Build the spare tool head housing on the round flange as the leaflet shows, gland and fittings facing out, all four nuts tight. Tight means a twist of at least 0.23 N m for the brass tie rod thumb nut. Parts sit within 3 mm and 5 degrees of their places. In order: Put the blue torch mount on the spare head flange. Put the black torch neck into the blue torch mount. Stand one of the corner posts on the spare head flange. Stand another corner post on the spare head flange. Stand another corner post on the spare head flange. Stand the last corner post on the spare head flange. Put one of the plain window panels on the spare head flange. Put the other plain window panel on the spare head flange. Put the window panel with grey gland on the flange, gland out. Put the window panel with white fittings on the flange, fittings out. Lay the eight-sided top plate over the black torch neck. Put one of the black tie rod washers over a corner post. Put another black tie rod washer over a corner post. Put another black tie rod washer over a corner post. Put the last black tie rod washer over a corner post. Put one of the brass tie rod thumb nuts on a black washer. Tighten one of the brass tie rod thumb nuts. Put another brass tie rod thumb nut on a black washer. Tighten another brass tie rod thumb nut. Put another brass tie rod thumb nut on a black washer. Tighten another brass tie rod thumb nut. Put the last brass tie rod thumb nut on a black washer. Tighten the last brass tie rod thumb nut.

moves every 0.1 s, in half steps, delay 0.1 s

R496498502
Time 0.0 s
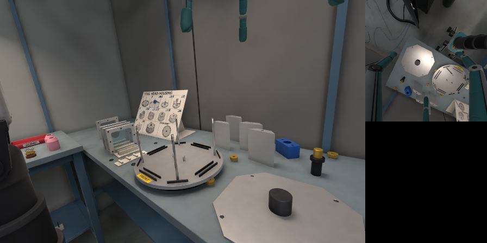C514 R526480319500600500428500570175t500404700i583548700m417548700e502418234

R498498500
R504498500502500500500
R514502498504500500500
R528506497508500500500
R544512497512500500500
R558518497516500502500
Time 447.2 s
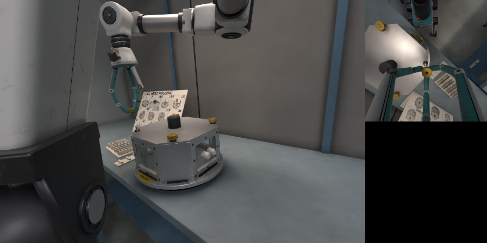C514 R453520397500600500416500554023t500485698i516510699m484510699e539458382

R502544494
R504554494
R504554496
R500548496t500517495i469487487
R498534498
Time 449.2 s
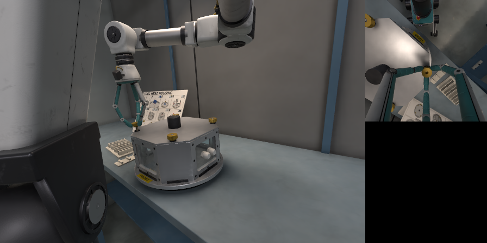C514 R454533397500600500416500555023t500485699i516510699m484510699e540465381

R496510498500520500500
R494508498500542500500
R494502498500566500500
R494500498500598500500
R492498498500626500500
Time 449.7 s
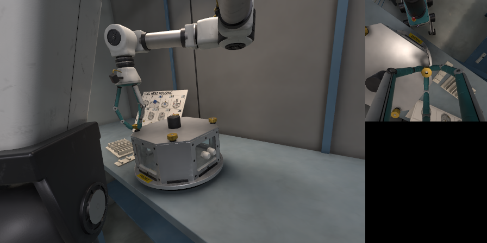C514 R454535397500600500427500569023t500484699i516509699m484510699e540467381

R492498498500644500500
R492498500502652500500
R492498500502656500500
R492498500502656500500
R492498502500656502500
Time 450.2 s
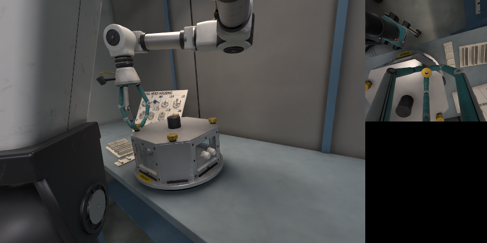C514 R453535397501600500509500600023t500484699i515509699m484510699e539469381

R492498502500656502500
R494498502500658502500
R494498502500658500500
R494498502502658500500
R496500502502656500500
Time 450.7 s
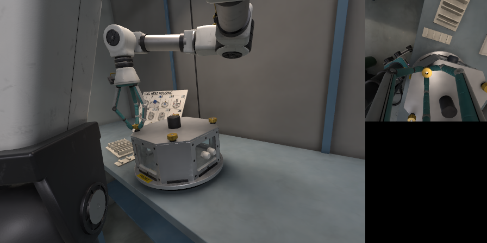C514 R453535397500600500590500543023t500485699i515510699m483511699e538473381

R496498502500656500500t500515495i468488486m531486486
R498498502500656500500e502504498
R498498502500658500500
R500498502500658500500
R500498500500658500500
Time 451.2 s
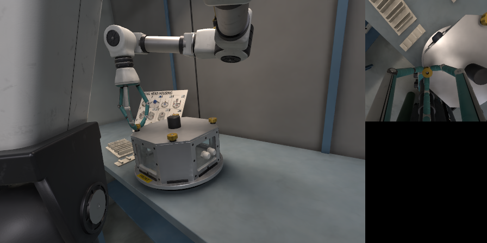C514 R453535398500600500583500444023t500486699i516511699m484512699e538475380

R500498500500656500500e508496498
R500498498500656500500
R500498498502656500500
R498498496502656500500t500514495i467489486m530485487
R498498496500658500500e510502496
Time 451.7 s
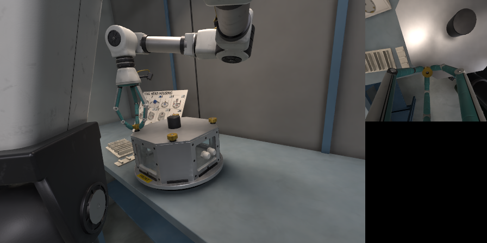C514 R453535398500600500484500401023t500486699i517510699m485512699e539477380

R498498496500658500500e508490500
R496498496500658502500i466489486m530484486
R496498494500656500500
R494498494500648502500
R494498496500610500500
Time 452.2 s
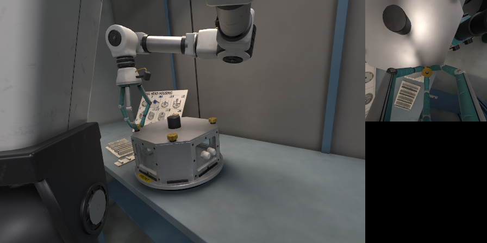C514 R454535398500600500411500454023t500485699i516510699m484511699e539476379

R494498498500566500500m530487487
hold
hold
hold
hold
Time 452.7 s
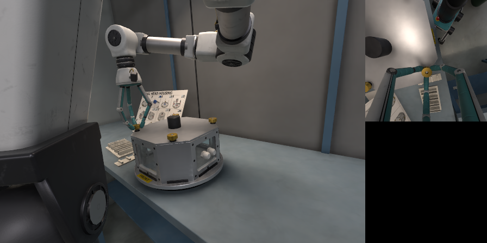C514 R454535397500600500400500501023t500484699i516510699m484510699e539478379

R492498500502494500500t500511497i475491491m524490491
R490496500500478500500t500504499i491497498m508497498
R490496498500438500500t500499500i500501500m499500500
R492496498500394500500i501501500m499502500
R494496498500360500500t500500499i501502500m499503500
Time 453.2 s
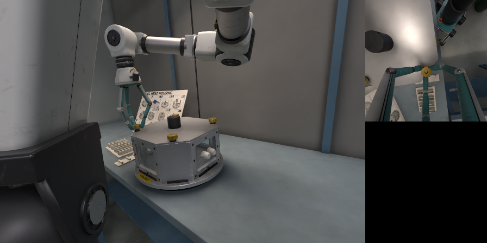C514 R453535397500600500401500485026t500481700i517510699m482509699e538478379

R496496498500344500500t500500499i502502500m499502500
R496496498500338500500t500496499i504503500m496502500
R498498498500336500500t500495500i503501500
R498498496500336500500i502500500
R500498496500334500500i501500500
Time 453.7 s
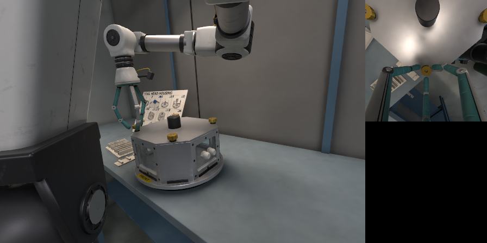C514 R453535397500600500473500404037t500475699i521513699m479513699e539473380

R500498498500334500500
R500498498502334500500
R500498498500336500500
R500498498500336500500
R498496500500336500500
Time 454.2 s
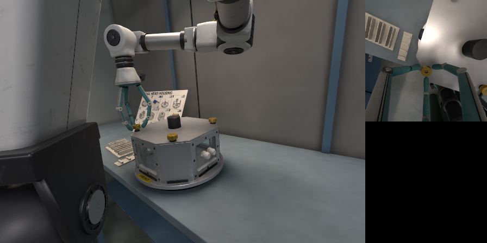C514 R453535397500600500574500432038t500474699i522513699m478513699e540469381

R498498500500336500500
R498498498500336500500
R498498500500336500500
R498498500500336500500
R498498500500336500500
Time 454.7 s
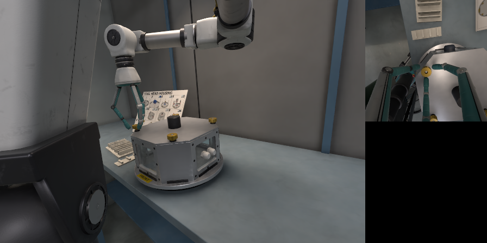C514 R453535397500600500597500524038t500474699i522513699m478513699e540466381

R498498498500336500500
R498498498500334500500
R498498498500334500500
R496498498500334500500
R496498498500336500500
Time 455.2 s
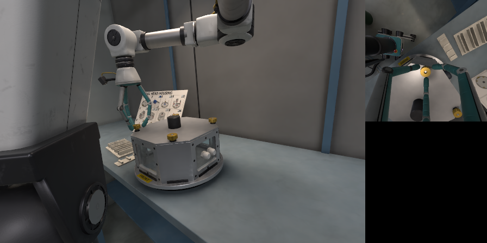C514 R453535398500600500522500597038t500474699i522513699m478513699e540464382

R496498498500336500500
R498498498500336500500
R498498498500344500500
R498498498502384500500
R496498496502432500500
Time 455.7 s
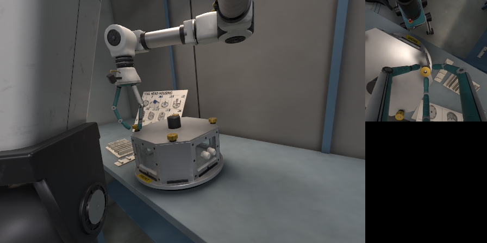C514 R453535398500600500420500560038t500474699i522513699m478513699e540461382

hold
hold
R498498498
hold
Rt500503500i498499500m501499500
R500498498498500498500t500505500i496497500m503498500
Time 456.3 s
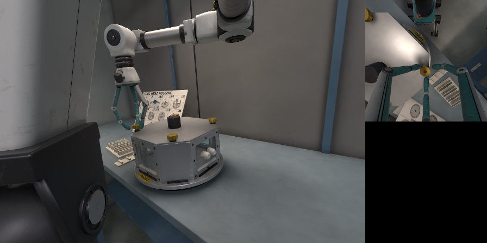C514 R453535397500600500413499549038t500474699i522513699m478513699e540461382

R502498498498502498500t500505500
R502498498498504498500t500505500i496498500m503498500
R500498498500508498500t500499500i496498500m503498501
R498498498500520500500i500500501m503498501
R498498498500540500500m504498500e500494500
